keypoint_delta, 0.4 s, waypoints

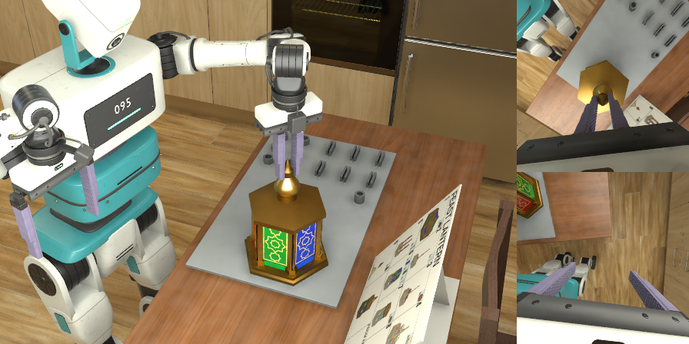R -360 830 917, 0 100 0, -57 0 -82, 128. L 54 863 1132, 0 100 0, 90 0 43, 25. Base. Camera 1997, -1 61 79, 100 1 0

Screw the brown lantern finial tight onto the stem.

R500500500 L500500500513500506488500494 B500500500
